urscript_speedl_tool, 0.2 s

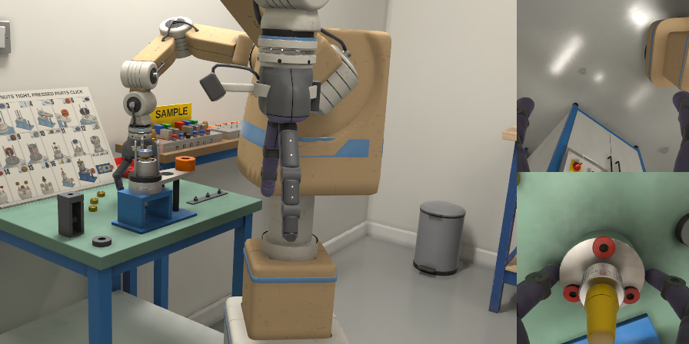R -289 445 1510, 0 100 0, 90 0 43, 78, tips 0 -47 146, 0 48 147. L 31 187 618, 0 100 0, -13 0 99, 126, tips 0 75 146, 0 -74 147. Base. Camera 473, 1 24 97, 100 -5 0

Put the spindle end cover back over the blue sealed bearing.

speedl(in_tool([0.000, 0.000, 0.000, 0.00, 0.00, 0.00]), a=5) # right
rq_move(96) # right
set_thumb([0.000, -0.014, 0.000]) # right
set_index([0.000, -0.016, 0.000]) # right
speedl(in_tool([0.000, 0.000, 0.000, 0.00, 0.00, 0.00]), a=5) # left
rq_move(0) # left
set_thumb([0.000, 0.000, 0.000]) # left
set_index([0.000, 0.000, 0.000]) # left
set_base([0.000, 0.000, 0.00])
